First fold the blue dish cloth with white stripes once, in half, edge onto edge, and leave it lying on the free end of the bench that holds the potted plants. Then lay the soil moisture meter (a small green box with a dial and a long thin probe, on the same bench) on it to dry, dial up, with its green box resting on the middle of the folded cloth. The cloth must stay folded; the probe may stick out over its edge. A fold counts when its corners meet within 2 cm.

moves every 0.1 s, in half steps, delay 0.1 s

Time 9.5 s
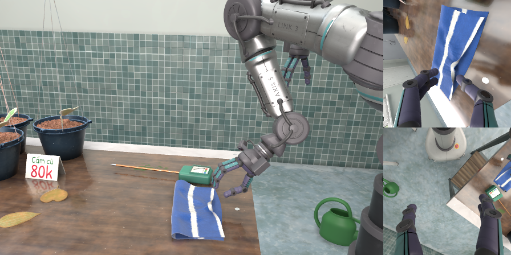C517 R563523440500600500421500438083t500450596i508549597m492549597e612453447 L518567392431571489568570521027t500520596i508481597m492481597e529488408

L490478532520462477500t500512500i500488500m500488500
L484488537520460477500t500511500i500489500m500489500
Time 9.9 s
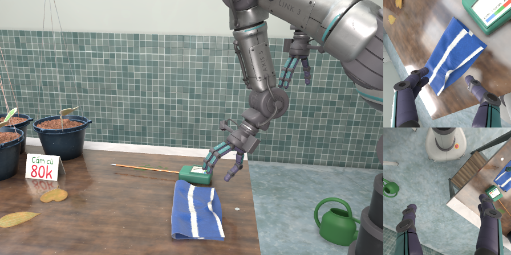C517 R563523440500600500421500438083t500450596i508549597m492549597e612454447 L515563400451586483567549556056t500534596i508467597m492467597e523473395

L482496536520462477500i500498499m500498499
L480498536521462475500
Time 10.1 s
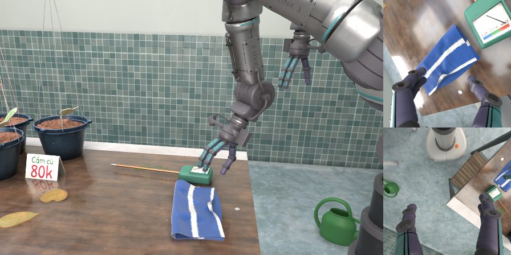C517 R563523440500600500421500438083t500450596i508549597m492549597e612454447 L514563403459590483564541565058t500535596i508466597m492466597e522473393

L480498536520462477500
L480498536518462476500
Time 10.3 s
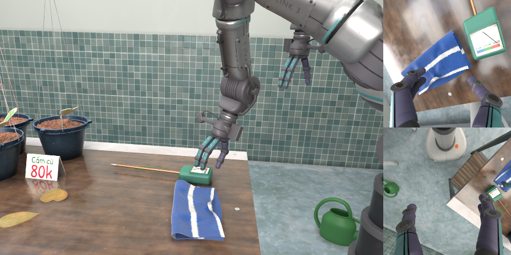C517 R563523440500600500421500438083t500450596i508549597m492549597e612453447 L512563407470594485556530577059t500535596i508465597m492465597e519472389

L481500538518462476500
L481504540520460477500
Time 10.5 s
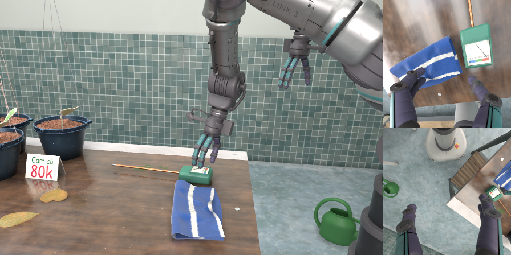C517 R563523440500600500421500438083t500450596i508549597m492549597e612453447 L510562412481598489547519586059t500535596i508465596m492465596e516474386

L479508546520460477500
L480510548517466478500
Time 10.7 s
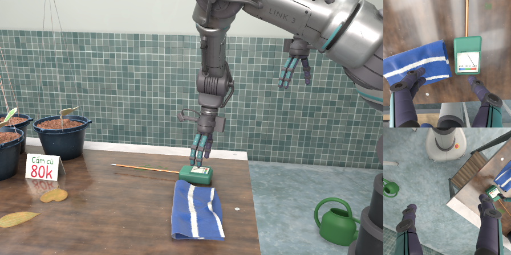C517 R563523440500600500421500438083t500450596i508549597m492549597e612453447 L507563418494600496530506595059t500535596i508465596m492465596e512480382

L484514543511480487500
L490514532
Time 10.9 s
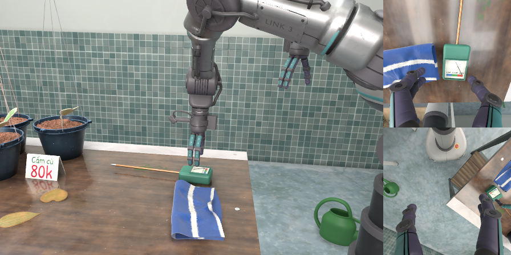C517 R563523440500600500421500438083t500450596i508549597m492549597e612453447 L505564422499600499523501597059t500535596i508465596m492465596e511482382

L496508518
L500502506
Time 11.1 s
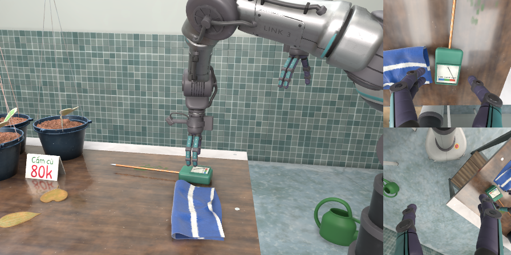C517 R563523440500600500421500438083t500450596i508549597m492549597e612453447 L504566425500600500522500598059t500535596i508465596m492465596e511485384

hold
hold
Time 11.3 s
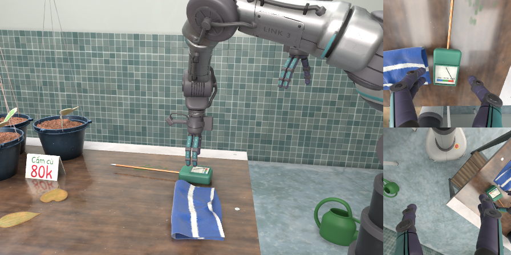C517 R563523440500600500421500438083t500450596i508549597m492549597e612453447 L504566425500600500522500598059t500535596i508465596m492465596e511486385

L499522497500498500500
L497544497
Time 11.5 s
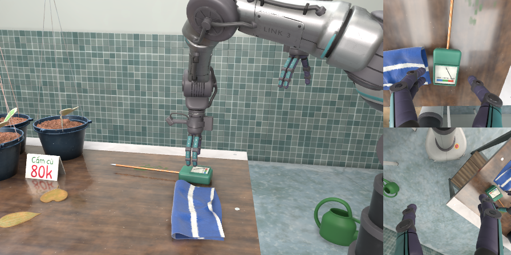C517 R563523440500600500421500438083t500450596i508549597m492549597e612453447 L504568425500600500521500598059t500535596i508465596m492465596e511487385

L498546499
L500538500
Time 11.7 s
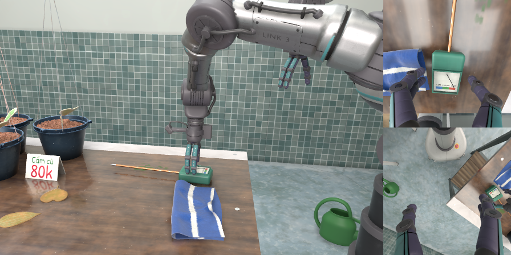C517 R563523440500600500421500438083t500450596i508549597m492549597e612454447 L504572425500600500521500598059t500535596i508465596m492465596e511489386

L500522500
hold
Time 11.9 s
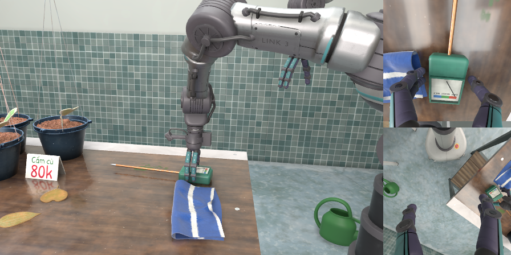C517 R563523440500600500421500438083t500450596i508549597m492549597e612454447 L504576425500600500521500598059t500535596i508465596m492465596e511492387

hold
Lt500497499i500502500m500502500
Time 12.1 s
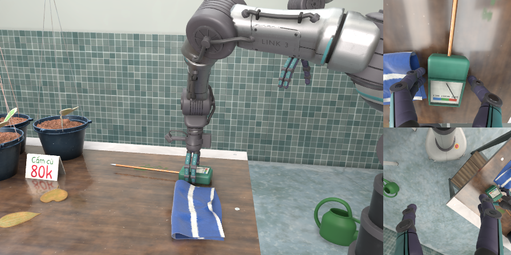C517 R563523440500600500421500438083t500450596i508549597m492549597e612453447 L504576425500600500521500598059t500535596i508465596m492465596e511493388

Lt500494499i500506500m500506500
hold
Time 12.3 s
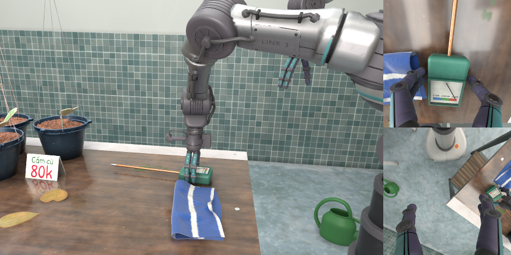C517 R563523440500600500421500438083t500450596i508549597m492549597e612453447 L504576425500600500521500598057t500534596i508466596m492466596e511493388

Lt500497500i500506500m500506500
Li500505500m500505500
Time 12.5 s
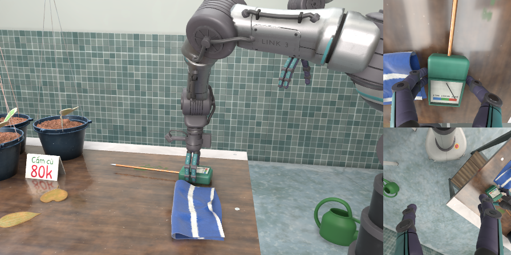C517 R563523440500600500421500438083t500450596i508549597m492549597e612453447 L504576425500600500521500598049t500530595i508470596m492470596e511493388

Li500505500m500505500
Lt500503500i500505500m500501500
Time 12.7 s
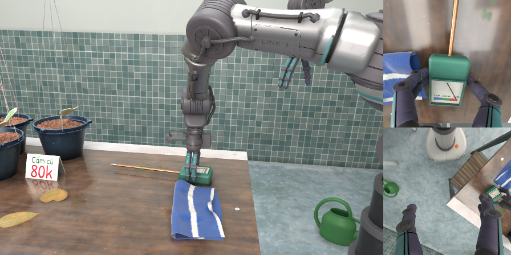C517 R563523440500600500421500438083t500450596i508549597m492549597e612453447 L504576425500600500521500598048t500531596i508472597m492472597e511493388

Lt500492500i500506500m500506500
Lt500480497i500513498m500514498
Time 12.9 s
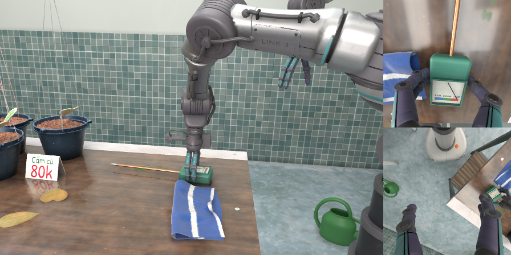C517 R563523440500600500421500438083t500450596i508549597m492549597e612453447 L504576425500600500521500598049t500533596i508473597m492472597e511493388

Lt500472493i500518496m500520496
L501498498
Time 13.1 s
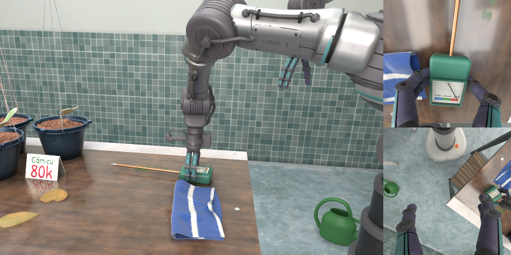C517 R563523440500600500421500438083t500450596i508549597m492549597e612453447 L504576425500600500521500598045t500530596i508473597m492473597e511493388

L501488498t500473492i500521495m500522495
L500476500i500522495
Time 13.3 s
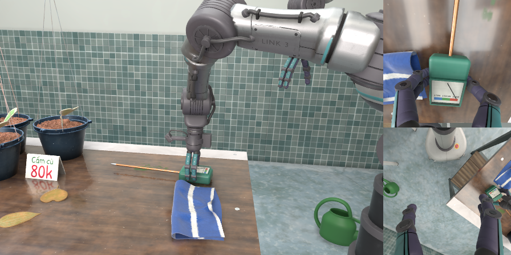C517 R563523440500600500421500438083t500450596i508549597m492549597e612454447 L504576425500600500521500598044t500529596i508473597m492473597e511493387

L502462501
L502452501
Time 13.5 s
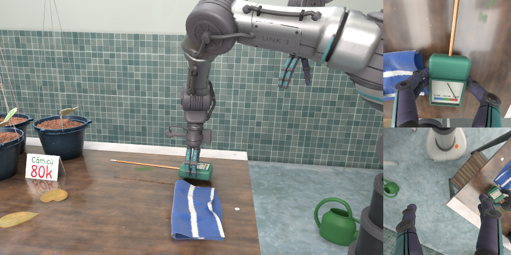C517 R563523440500600500421500438083t500450596i508549597m492549597e612454447 L504571425500600500521500598044t500529596i508474597m492473597e511489386

L500468500
L500488500
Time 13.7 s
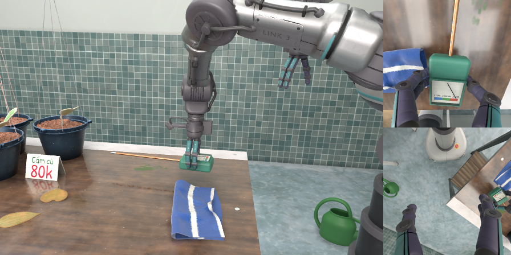C517 R563523440500600500421500438083t500450596i508549597m492549597e612453447 L504568425500600500521500598044t500529596i508474597m492473597e511488385

hold
hold
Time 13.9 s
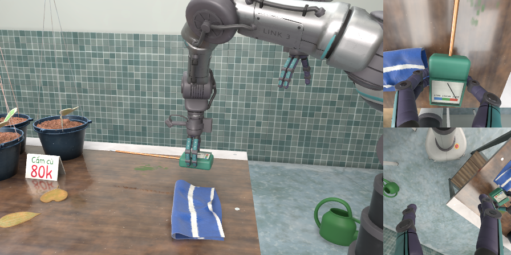C517 R563523440500600500421500438083t500450596i508549597m492549597e612454447 L504567425500600500521500598044t500529596i508474597m492473597e511487385

L500490481500516500500
L499482464500530500500
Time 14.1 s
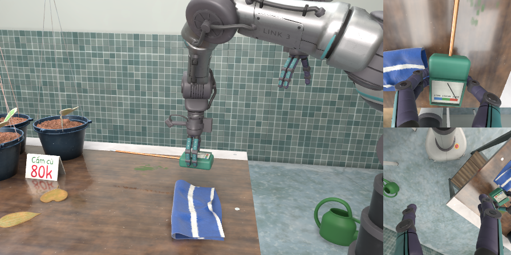C517 R563523440500600500421500438083t500450596i508549597m492549597e612454447 L504567425500600500523500597044t500529596i508474597m492473597e511487385

L500484460500534500500
L501488463500536500500
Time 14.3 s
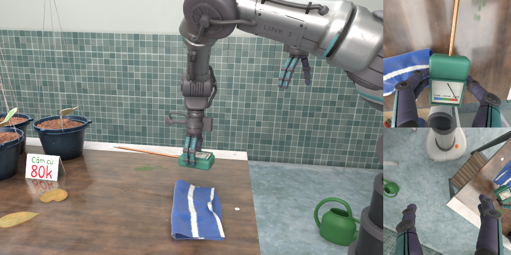C517 R563523440500600500421500438083t500450596i508549597m492549597e612453447 L504565419500600500538500592044t500529596i508474597m492473597e510484379

L501490465500536500500
L500494466500536500500
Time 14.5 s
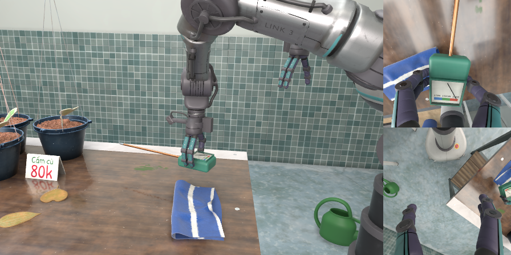C517 R563523440500600500421500438083t500450596i508549597m492549597e612454447 L504564416500600500548500588044t500529596i508474597m492473597e509483376

L500498466500536500500
L500498468500536500500
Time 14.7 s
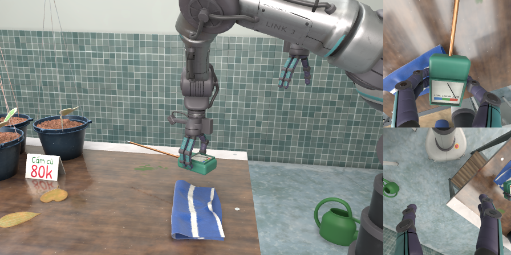C517 R563523440500600500421500438083t500450596i508549597m492549597e612454447 L504563412500600500562500578044t500529596i508474597m492473597e508483371

L500498468500536500500
L500498468500536500500
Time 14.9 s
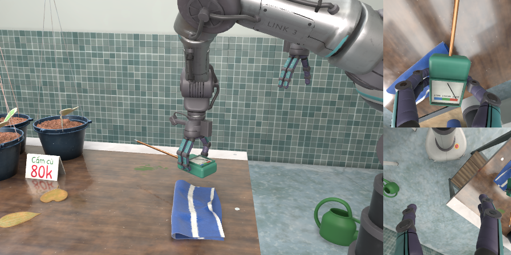C517 R563523440500600500421500438083t500450596i508549597m492549597e612454447 L504563409500600500570500571044t500529596i508474597m492473597e508483369

L500500468500536500500
L500502468500536500500
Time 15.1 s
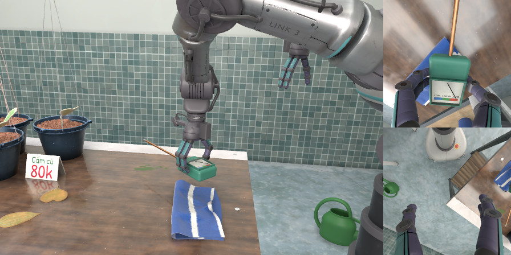C517 R563523440500600500421500438083t500450596i508549597m492549597e612454447 L504563406500600500580500561044t500529596i508474597m492473597e507483365

L502504467500536500500
L500506466500536500500
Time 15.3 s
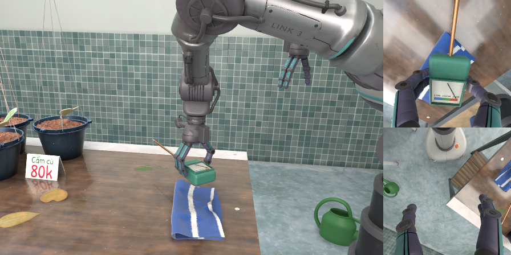C517 R563523440500600500421500438083t500450596i508549597m492549597e612454447 L504564402500600500587500549044t500529596i508474597m492473597e507483362

L500512466500536500500
L500520466500536500500
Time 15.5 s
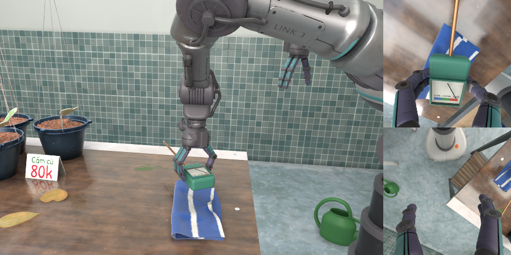C517 R563523440500600500421500438083t500450596i508549597m492549597e612454447 L504565398500600500593500536044t500529596i508474597m492473597e507484358

L501534471500530500500
L502542475500522500500
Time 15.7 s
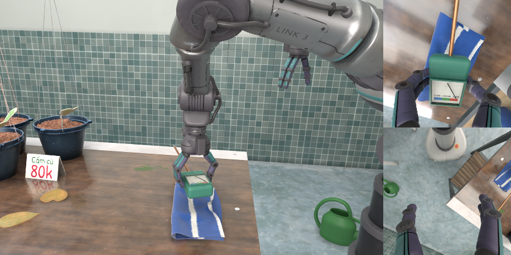C517 R563523440500600500421500438083t500450596i508549597m492549597e612454447 L504567395500600501597500523044t500529596i508474597m492473597e507485355

L500540485500512500500
L500532494
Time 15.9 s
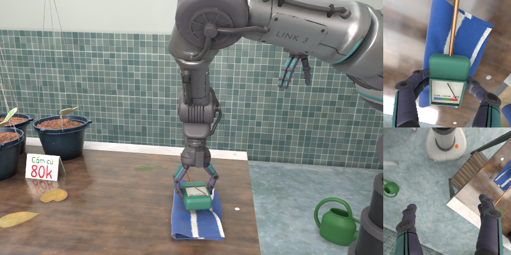C517 R563523440500600500421500438083t500450596i508549597m492549597e612454447 L504572392500600501599500516044t500529596i508474597m492473597e507487355

L499518497
L500504500
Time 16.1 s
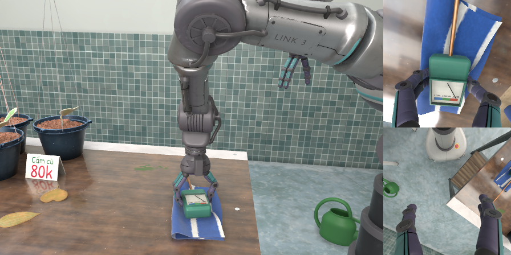C517 R563523440500600500421500438083t500450596i508549597m492549597e612454447 L504576392500600500599500516044t500529596i508474597m492473597e506489356

hold
hold
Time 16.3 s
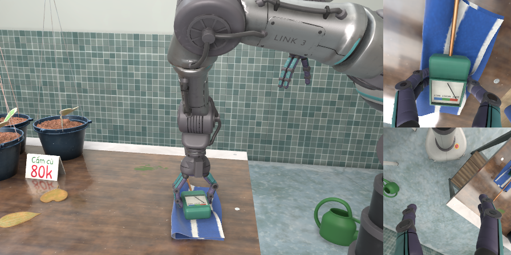C517 R563523440500600500421500438083t500450596i508549597m492549597e612453447 L504576392500600500599500516044t500529596i508474597m492473597e506490357

L500500500
Lt500481497i500515498m500515498
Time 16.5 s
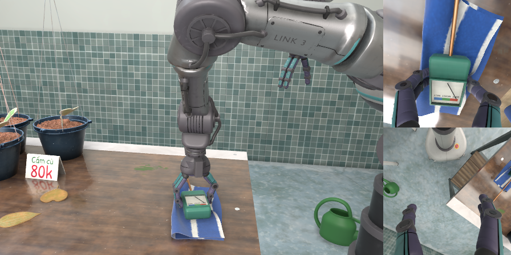C517 R563523440500600500421500438083t500450596i508549597m492549597e612453447 L504576392500600500599500516044t500529596i508474597m492473597e506490357

Lt500496500i500501500m500501500
Lt500507500i500492500m500492500
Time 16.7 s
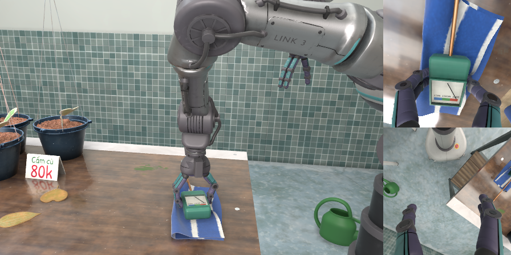C517 R563523440500600500421500438083t500450596i508549597m492549597e612453447 L504576392500600500599500516045t500529596i508473597m492473597e506490357

Lt500508500i500490500m500490500
Lt500508500i500490500m500490500
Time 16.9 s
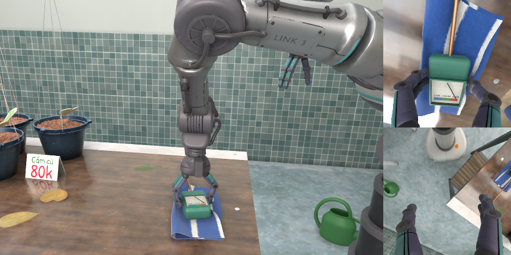C517 R563523440500600500421500438083t500450596i508549597m492549597e612454447 L504576392500600500599500516055t500534596i508468597m492468597e506490357

Lt500504500i500495500m500496500
Lt500501500i500499500
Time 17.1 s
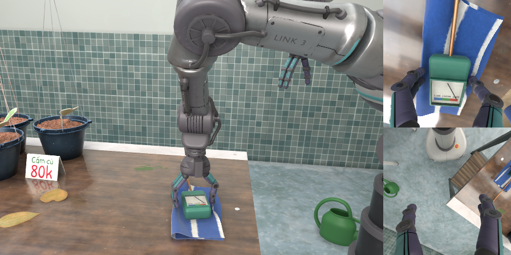C517 R563523440500600500421500438083t500450596i508549597m492549597e612454447 L504576392500600500599500516062t500537596i508463597m492463597e506490357

L500496500
L500484500
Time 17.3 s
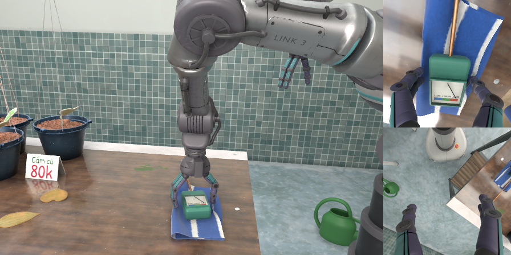C517 R563523440500600500421500438083t500450596i508549597m492549597e612454447 L504575392500600500599500516063t500537596i508463597m492463597e506489356

L500470500
L503452499
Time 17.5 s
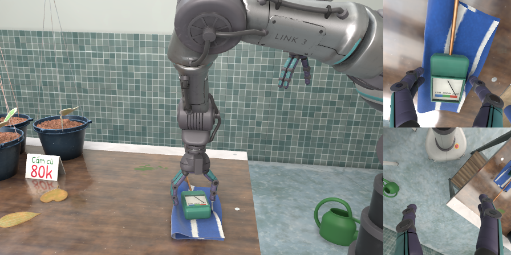C517 R563523440500600500421500438083t500450596i508549597m492549597e612454447 L504573392500600500599500516063t500537596i508463597m492463597e506489356

L502436501
L500424500e516466463
